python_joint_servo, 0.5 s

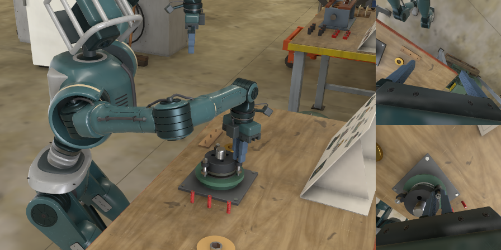R joints 109 34 -105 93 -75 86 16, 485 -145 105, 0 0 -100, 66 -75 0, 12. L joints -1 126 29 109 133 -99 33, 325 328 295, 0 0 -100, 0 100 0, 110. Torso joints 325. Base. Camera 372 -1418 822, -3 90 -44, 100 4 2
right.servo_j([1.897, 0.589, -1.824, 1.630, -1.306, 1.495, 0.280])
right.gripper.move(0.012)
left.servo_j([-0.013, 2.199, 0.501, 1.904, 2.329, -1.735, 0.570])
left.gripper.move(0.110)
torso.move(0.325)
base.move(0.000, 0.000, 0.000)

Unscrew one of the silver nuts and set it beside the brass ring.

right.servo_j([1.836, 0.603, -1.737, 1.632, -1.351, 1.546, -0.894])
right.gripper.move(0.000)
left.servo_j([-0.013, 2.200, 0.501, 1.902, 2.330, -1.736, 0.569])
